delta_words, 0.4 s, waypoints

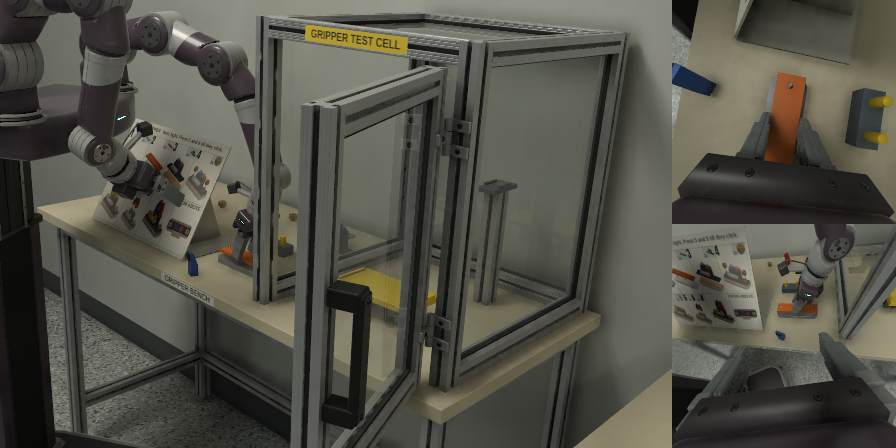R -346 477 1572, 38 61 70, 88 0 -48, 94. L -187 670 1773, -30 90 30, 70 -1 72, 39. Base. Camera 711, 1 32 95, 100 -4 0

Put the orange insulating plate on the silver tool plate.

R right 0 L down 9 tipaway 0 close 10 B500500500
